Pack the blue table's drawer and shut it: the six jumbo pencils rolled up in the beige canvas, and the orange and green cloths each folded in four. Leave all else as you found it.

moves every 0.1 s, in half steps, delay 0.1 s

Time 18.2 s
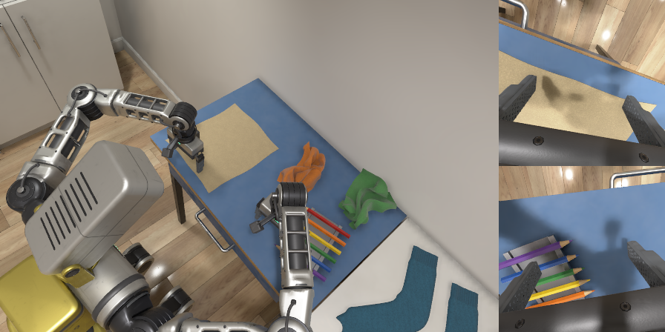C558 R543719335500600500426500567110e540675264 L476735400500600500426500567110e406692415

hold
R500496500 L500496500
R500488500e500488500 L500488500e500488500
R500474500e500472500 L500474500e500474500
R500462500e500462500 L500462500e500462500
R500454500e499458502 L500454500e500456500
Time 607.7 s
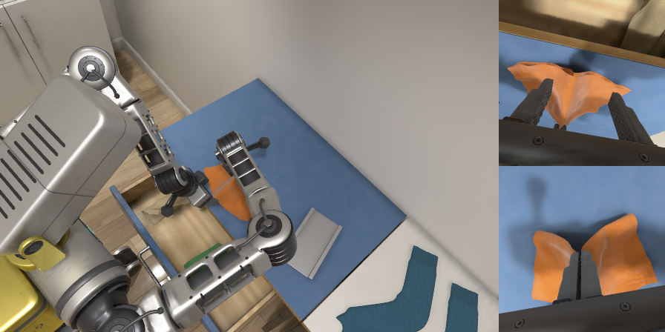C558 R522722383525595520563500422002e529649306 L496726366539587532437500578074e436630385

R496490496497500503500 L522512494503500494500
R496492496 L517508495503500494500
L510506496503500497500
R497498500 L504504499
hold
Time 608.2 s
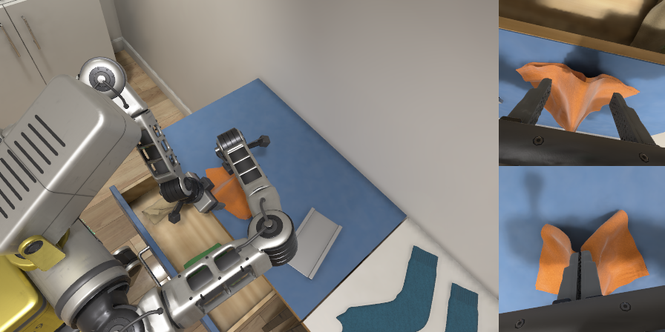C558 R521720382523596518563500422002e529648305 L500729365542584534437500578074e439633383

hold
hold
L504506504
L508514509
L514522512
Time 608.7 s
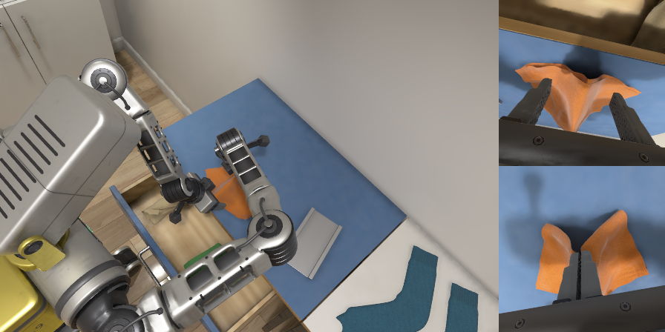C558 R521720382523595518563500422002e529648305 L501730366542584534437500578074e440635383

L516526515e505532512
L513526515e502536517
L511522512e501534516
L511520509e502526509
L510518508
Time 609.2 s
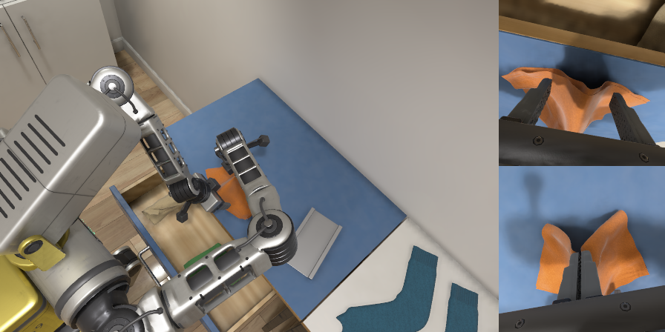C558 R521720382523595518563500422002e529648305 L505737369542584534437500578074e441643386

L505514506
L504510504e500516506
Le497514508
L501502501
hold
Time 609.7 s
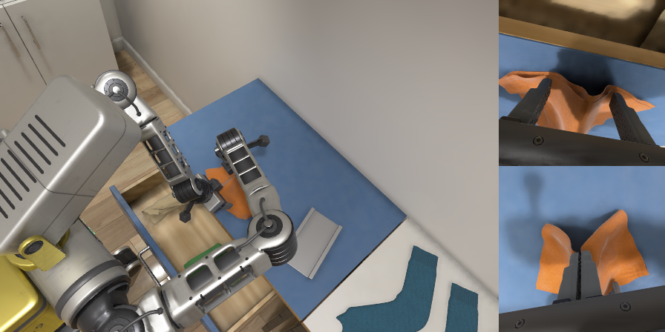C558 R521720382523596518563500422002e529649305 L506739370542584534437500578074e441646387

L500500500
L500500500500500500490
L500500500500500500490
hold
hold
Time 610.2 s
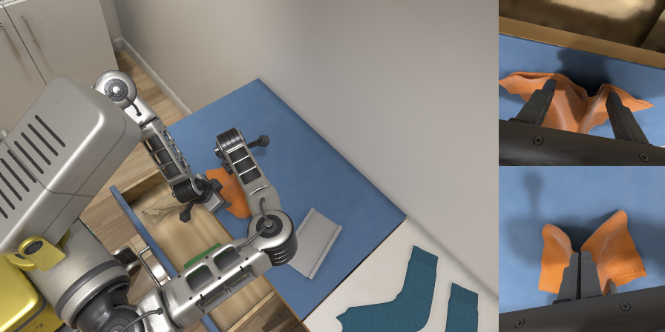C558 R521720382523595518563500422002e529649305 L506739370542584534437500578064e441646387

L500500500500500500495
hold
hold
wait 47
L500500500500500500490
L500500500500500500490
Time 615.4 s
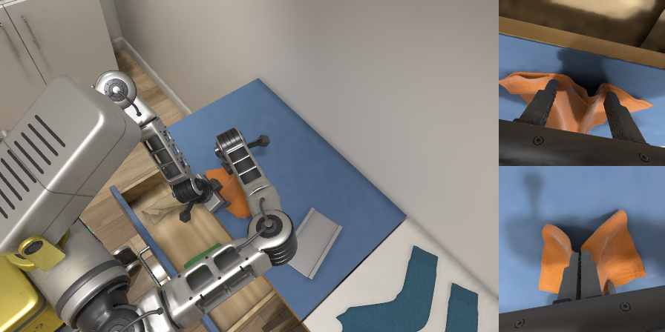C558 R521720382523595518563500422002e529649305 L506739370542584534437500578049e441646387

hold
hold
L500500500500500500493
hold
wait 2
L500500500500500500492
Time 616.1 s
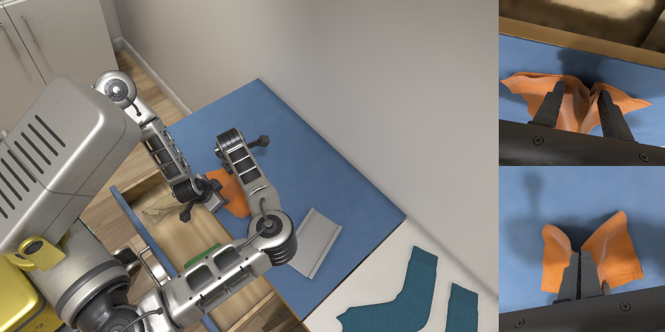C558 R521720382523595518563500422002e529649305 L506739370542584534437500578042e441646387

hold
L500500500500500500493
hold
L500500500500500500493
hold
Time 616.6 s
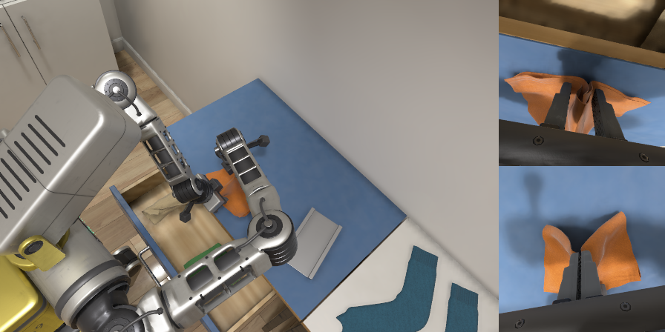C558 R521720382523595518563500422002e529649305 L506739370542584534437500578020e441646387

L500500500500500500492
hold
L500500500500500500495
hold
L500500500500500500495
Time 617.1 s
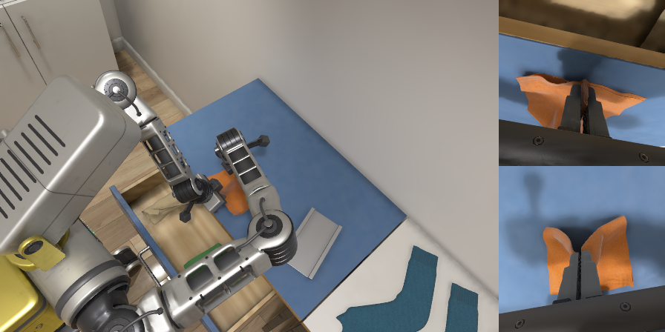C558 R521720382523595518563500422002e529649305 L506739370542584534437500578005e441646387

hold
hold
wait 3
R501498501499500501500 L500496500
R503494500 L500492500499500501500
R503490500498500504500 L500486500496500504500
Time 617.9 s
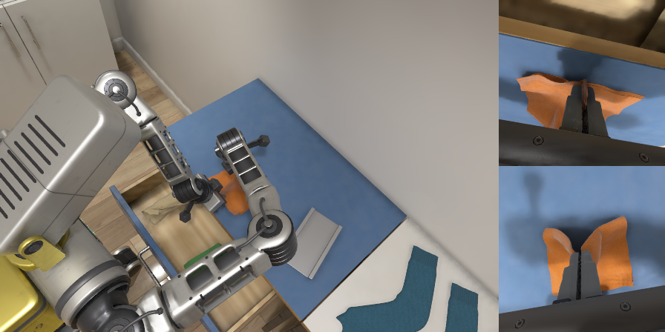C558 R521720382523596518563500422002e529649306 L506739370542584534437500578003e441646387

R503484503497500506500 L500480497494500508500
R504480504496500504500 L499472496491500511500
R504478502496500504500 L497466494490500512500
R503476500495500507500 L495464491490500512500
R501474499495500507500 L495464491490500512500
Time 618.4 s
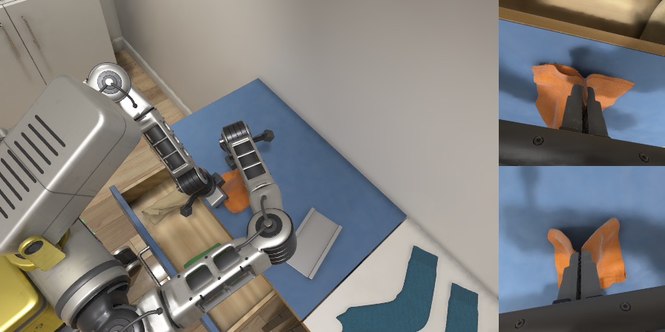C558 R522715383518597515563500422002e528647306 L505731369534590528437500578003e438640389

R499476496495500507500 L492464491491500511500
R497476494496500504500 L489464488491500511500
R496478490496500504500 L488466484491500511500
R492478488 L487466482491500511500
R489480485497500503500 L485468481491500511500
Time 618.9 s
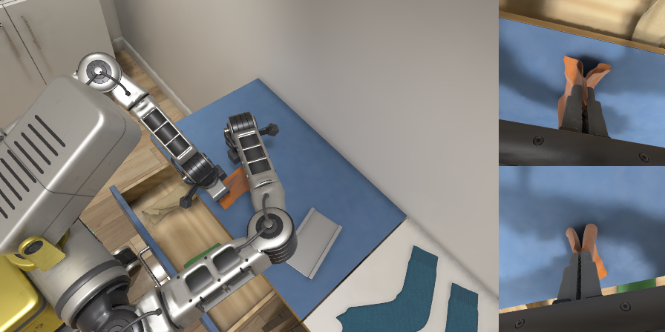C558 R521708381513599511563500422002e528645304 L503722366524595519437500578003e435636390

R488482484496500504500 L484470479492500510500
R487484480 L481474477494500508500
R484486477499500501500 L480478472495500507500
R480490472497500500500 L479482471496500504500e493482495
R477492472494500500500 L477486469494500503500e492480497
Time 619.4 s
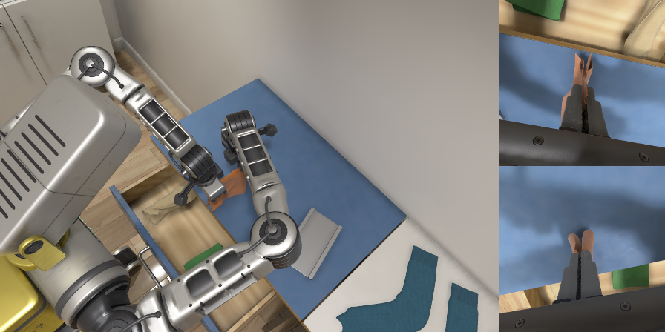C558 R517704375511599508563499422002e530642301 L498714359517598513437500578003e433633389

R477492472494500500500 L477488469493500501500e491488502
R479494471494500497500 L477488466493500498500
R479498471494500497500 L477490466493502498500
R477498469494500497500 L476494468493502498500
R477498469493502495500 L477496466493500495500
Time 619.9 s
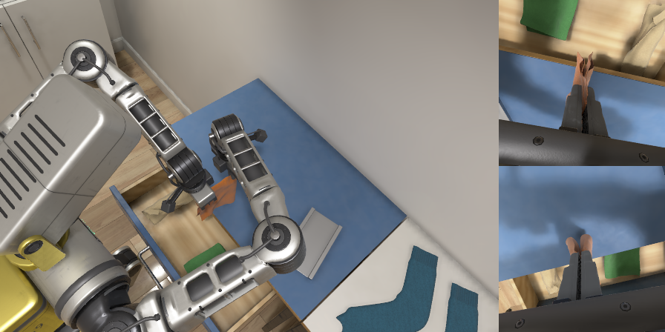C558 R511702367513599503563494422002e530639298 L491711350517598507438505578003e431630390

R479500468493502495500 L479498465493502495500
R479502468493500495500 L477502466493502495500
R479502468493500495500e493482498 L477504466493502495500
R477504469493502493500e493484501 L479504465492502494500
R477508469493502493500e496494504 L480506467492502494500
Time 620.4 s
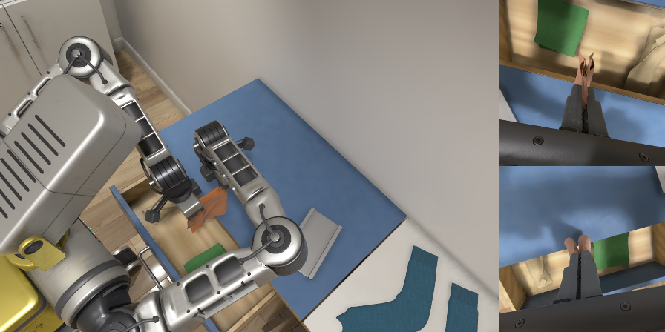C558 R505702358518598497562487422002e529635298 L485711341522598501439513578003e429629391

R480510469492500494500e494494505 L480508467492502494500
R482510471492500494500 L482510468492502494500
R483508475493502495500 L486510472493502495500
R488508481494502497500 L487508477494500497500e503496494
R492508485496500496500 L491506484497500497500
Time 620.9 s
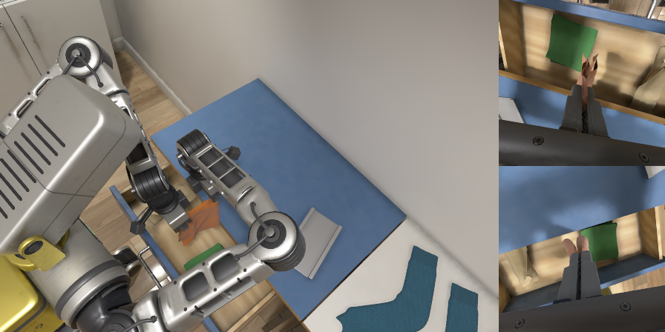C558 R499705350523597490560478423002e528634299 L480713332527596493441522578003e430629390

R495504491497500497500 L495504491497500497500
hold
hold
hold
hold
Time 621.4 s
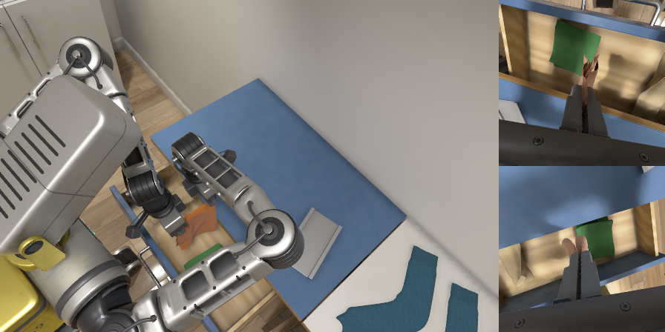C558 R498706349524596489559476423002e527634299 L479714331528596492441524577003e430629390

hold
hold
R501504499 L501502499
R503508497499500499500 L502506496499502499500
R505514493497500497500 L503514492497502497500
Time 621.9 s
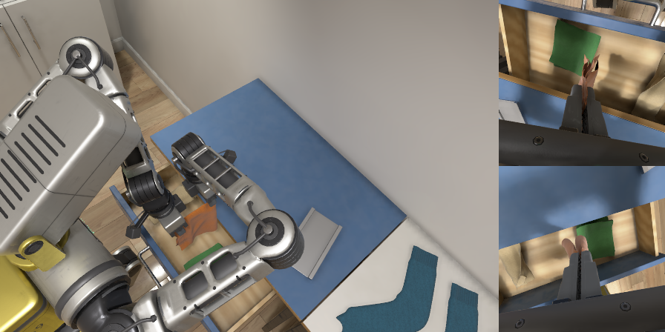C558 R499706348525596489559476423002e528634300 L480715331528596492442524578003e430629390

R506518492496500496500 L506520489496500496500
R509526489495502494500 L509526486493500495500
R511532485493502495500 L512530484493502495500
R511534485493500495500 L512532484495502494500
R510536488495500494500 L511534485493502493500
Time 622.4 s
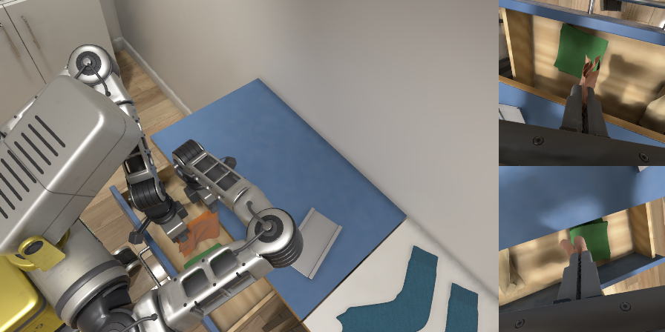C558 R500712346528595484558470424002e528637301 L482720328531594487443529577003e433634390

R509536489495502494500 L509536486492502494500
R509536489493502493500 L509536486493502495500
R509538489493500495500 L509536486495502494500
R508538490493500495500 L506538489495500494500
R505538493495502494500 L506538492493500495500
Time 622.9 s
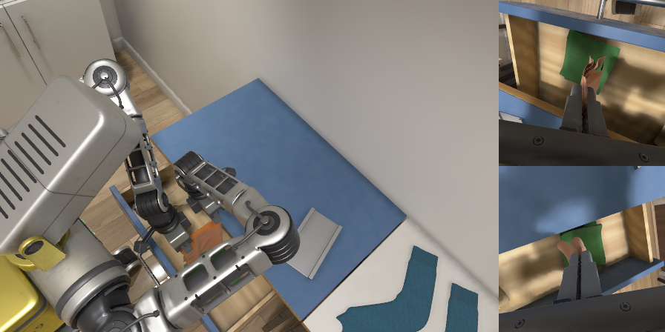C558 R503723342533592477555462426002e527643305 L485731323537591481447537576003e438646390

R506538495495500494500 L506538492493502495500e505538506
R506538495496500496500 L505538493495502494500e506536503
R504540496496500496500 L505538493495500494500e503542506
R503540497496500496500 L505538493493500495500
R503538497496500496500 L503538497494500497500
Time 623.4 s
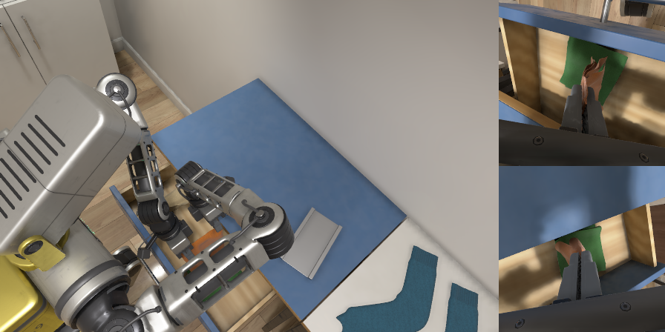C558 R504733340536589473553456427002e526648309 L486741321540588476449543574003e440654391

R499536501 L499536501
R494536508499498499500 L493536507
R488530516 L488530516
R481524523 L482524522499498499500
R476518527 L478518526
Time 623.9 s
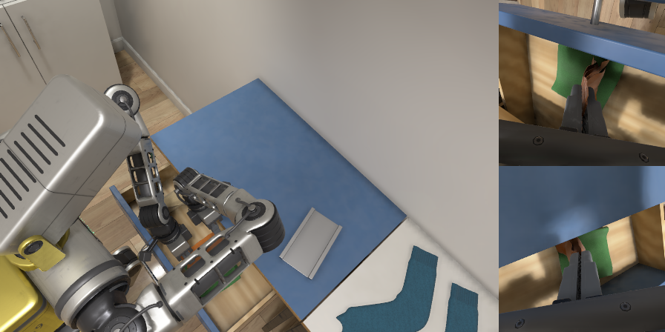C558 R503744343539588471552453429002e522656316 L485752323541587474449546573003e436666394

R476514530 L475514529
R475512529 L475512529
R475512529 L475512529e459522529
R477514529 L475514529e453532529
R477518529 L477518529e452532528
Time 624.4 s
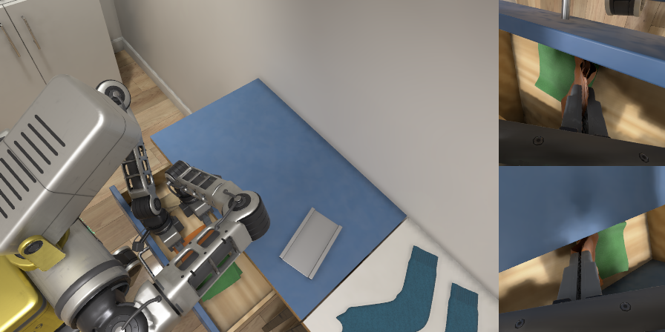C558 R496747350539588471552453429002e516660321 L478755330542587474449546573003e429669400

R479520527501500501500 L478520526501500501500e457532521
R479522525 L479522525e455536516
R481524523504500502500 L479526525503500500500e456538514
R481526523 L479528525504500502500e461532511
R482528525503498503500 L481528523503498503500e469524507
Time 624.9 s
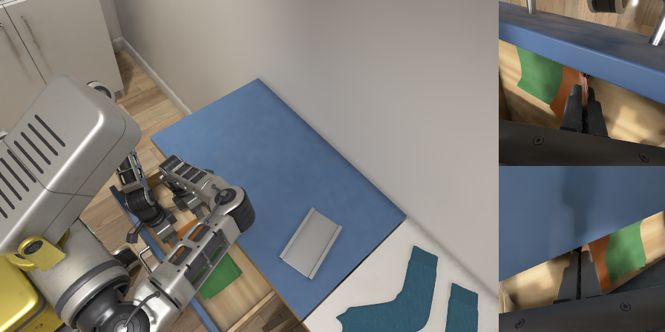C558 R490754358537588472553455428002e508668327 L472762339541588475449545573003e414680406

R483528523503498503500 L482528525503498503500e470522506
R485528522504500502500 L483528523503500503500e469524504
R484526520504500502500 L482526522503500503500e473520503
R485522519503498503500e487528501 L484522518503498503500e477516502
R489518515503498503500e492528500 L488518514e480514502
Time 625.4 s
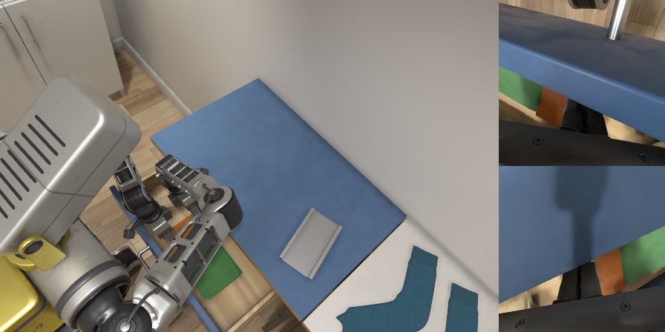C558 R485761364536590475554458427002e503675329 L467769345539590478447541574003e407686407

R494512511e494516500 L492512510503500500500e482512501
R495506507503500500500 L495506507e486512499
R497502503
L499502501
hold
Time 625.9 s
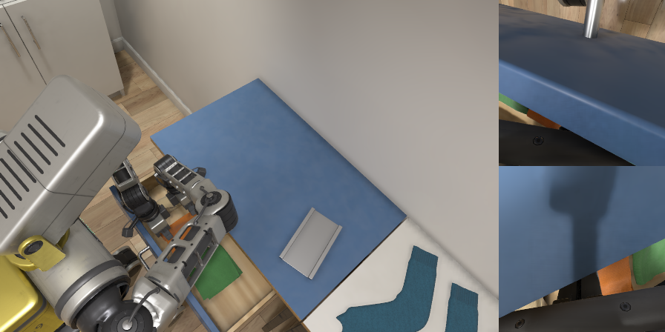C558 R483764366535591476555460427002e502677329 L465772347538590479447540575003e404688407

hold
R500502503500500500510 L499498501500500500510
R498502504500500500517 L497498503500500500516
R496502504 L495496507
R494500505500500500507 L495494507500500500507
R493496507 L493494507
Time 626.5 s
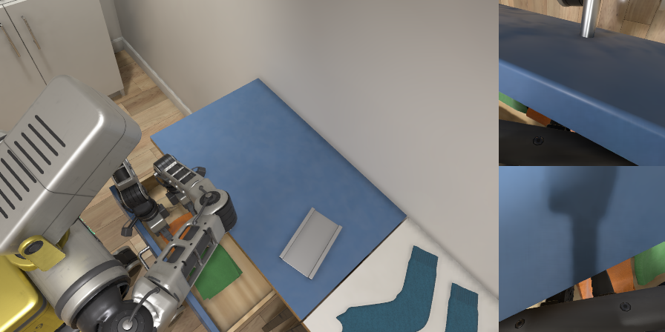C558 R483764367535591476555460427026e501677330 L464771348538590479447540575026e403687408

R491494508500500500504 L491494508500500500504
R488490511 L488490511
R485484513 L485486513
R482478516 L482484516
R481474518 L479480516
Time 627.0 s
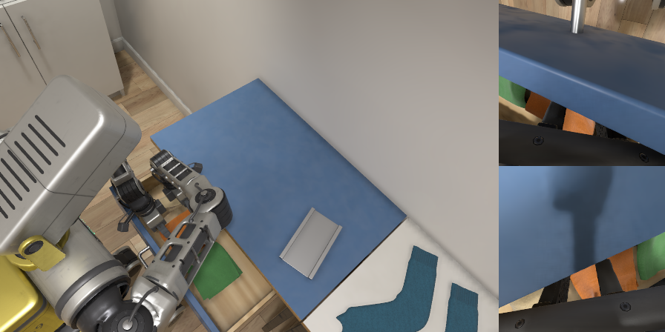C558 R480762369535591476555460427030e498677331 L462769350538590479447540575030e399684410

R479468519 L479472516e466482510
R481462518 L479464516e457484509
R478454517 L478456515e456476511
R479446516 L475448514e463462510
R478436515 L477436513
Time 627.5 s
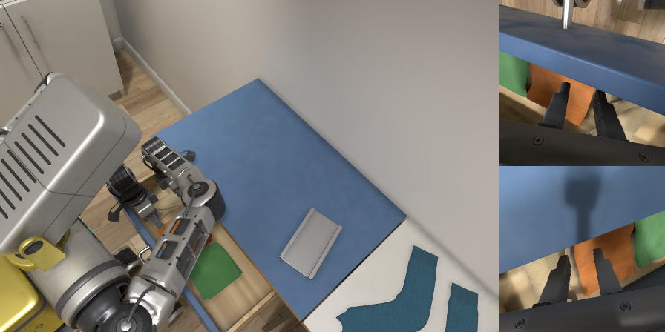C558 R474750375535591477555460427030e493671334 L455758355539590479447540575030e387676413

R480426513 L478428512
R484422509 L483422508
R487424506 L486424505
R490430507 L488432505
R491442505 L491444505
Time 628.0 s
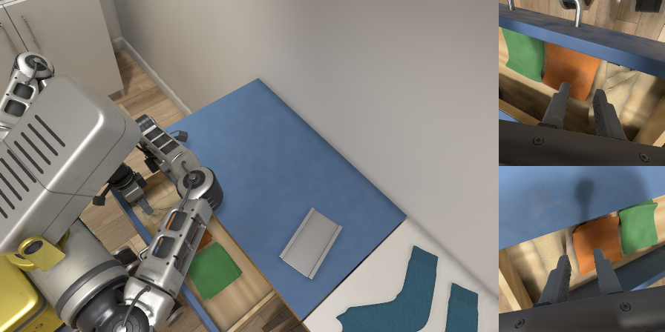C558 R469730378535591477555460427030e492659335 L450738358539590479447540575030e377662414

R496468504 L496468501
L500490500
R500500500
hold
hold
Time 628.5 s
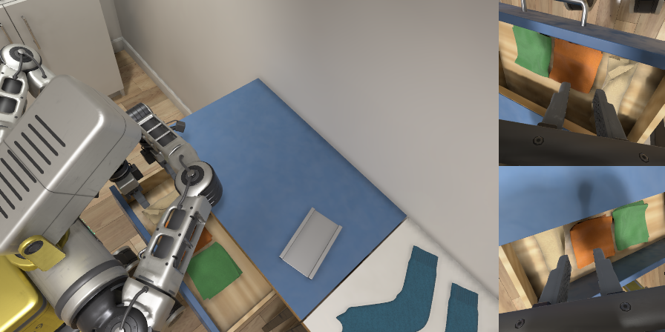C558 R468724378535591477555460427030e492657335 L449732358538590479447540575030e376660414

hold
B496500500
B485500500
B469500500
B456500501
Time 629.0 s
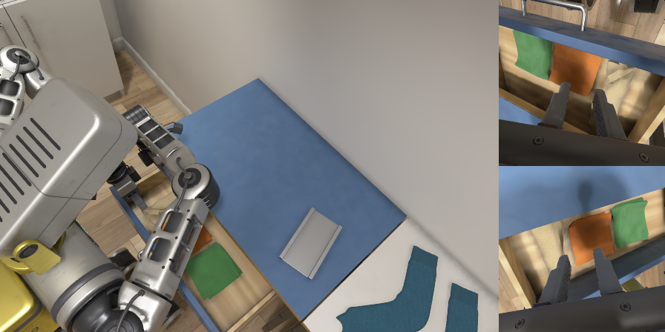C558 R464724374535591476555460427030e487657330 L445732354538590479447540575030e371660409

L497498497 B448500501
B447500501
B452500501
B462500500
B477500500
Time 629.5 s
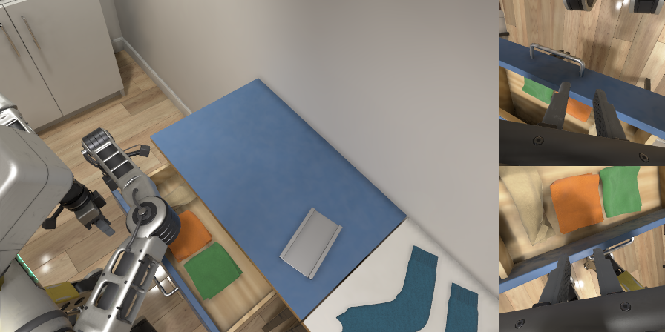C558 R445724353535591477555460427030e469657311 L426732333539590480447540574030e353660389

hold
hold
hold
hold
hold
